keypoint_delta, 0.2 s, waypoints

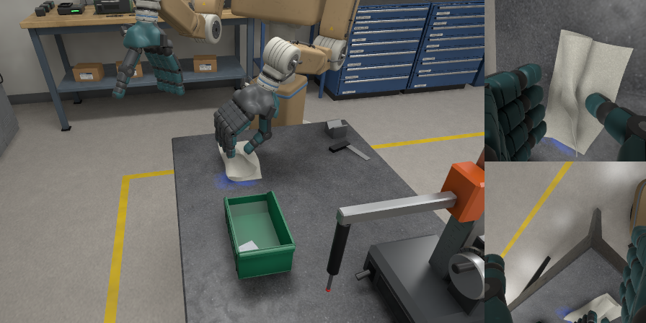R -279 393 939, -10 97 -23, 60 24 77, 156, tips 0 -96 181, 43 93 184, 14 93 184, -14 93 184, -43 93 184. L -11 511 816, -41 90 -12, 81 43 39, 54, tips 0 41 180, 43 -39 184, 14 -39 184, -14 -39 184, -43 -39 184. Camera 559, 0 57 82, 100 0 0

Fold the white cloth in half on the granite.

R500499501499500499499500499t500500500 L484492498534504520522520504t500504500i500498500m500498500r500498500l500498500
